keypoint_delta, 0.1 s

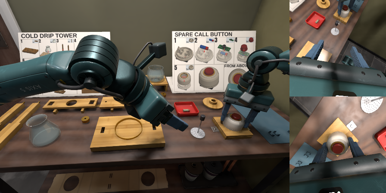R 306 321 335, 0 100 0, -88 0 47, 58. L 65 216 249, 65 71 28, 39 0 -92, 78. Base. Camera 364, 0 56 83, 100 0 0

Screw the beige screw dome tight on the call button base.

R500501500495500501506500499 L500500500 B500500500
